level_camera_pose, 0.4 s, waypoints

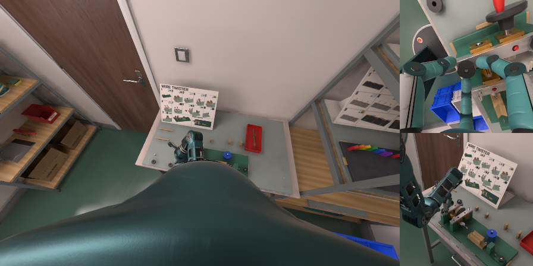R -89 793 266, 0 100 0, 89 0 46, 36, tips 0 -27 152, 23 13 152, -23 13 152. Base. Camera 919, 0 87 50, 100 0 0
R478698316500600500589500546036t500500500i500500500m500500500 B500500500

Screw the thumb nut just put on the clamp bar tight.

R478698317500600500589500546011t500508499i491495499m509495499
